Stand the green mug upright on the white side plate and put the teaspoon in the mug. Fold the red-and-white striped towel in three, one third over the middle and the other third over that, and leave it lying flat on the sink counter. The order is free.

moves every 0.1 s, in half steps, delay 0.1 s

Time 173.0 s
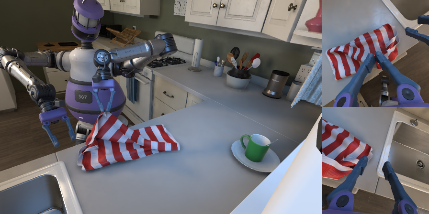C529 R421617383553567448430500429036e332566461 L450600412513586450403500475002e511541481

R546510532512490511500 L506528545
R536508526509492508500 L506522534
R524506519504494505500 L505514524
R511504509 L500508512
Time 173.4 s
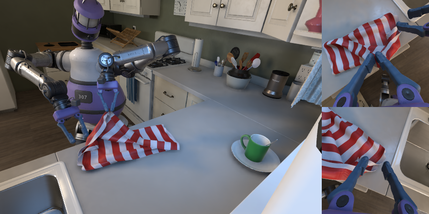C529 R430619389551574457435500424036e339568461 L451605421513586450403500474002e515543483

R505500503502498501500
L500500500
hold
hold
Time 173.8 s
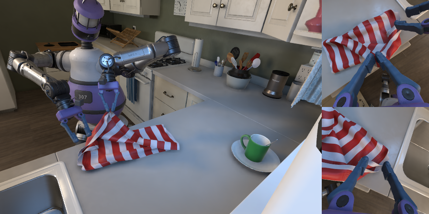C529 R431619390551575458436500423036e339568461 L451605422513586450403500474002e515543483

hold
hold
R498500499
hold
R498500499
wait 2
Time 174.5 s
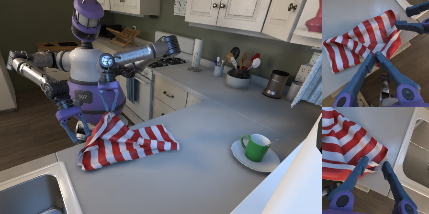C529 R431619389551575458436500423036e339568461 L451605422513586450403500474002e515543483

R506506501498502499492
R514514504498502499476
R524524507499502497500
R528530507498504496464
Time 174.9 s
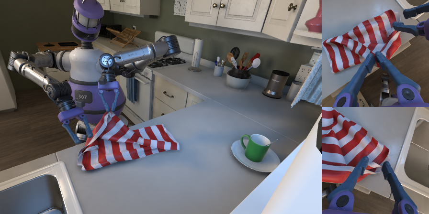C529 R434622390551574457435500424020e341569461 L451605422513586450403500474002e515543483

R528532507497504498500
R523534509498504499500e516522500
R515536506
R507536504
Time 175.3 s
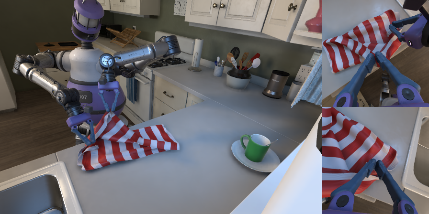C529 R439629392551573454433500426000e345574461 L451605422513586450403500474002e515543483

R502534504498500499500
R500532504
R491524504
R479512504
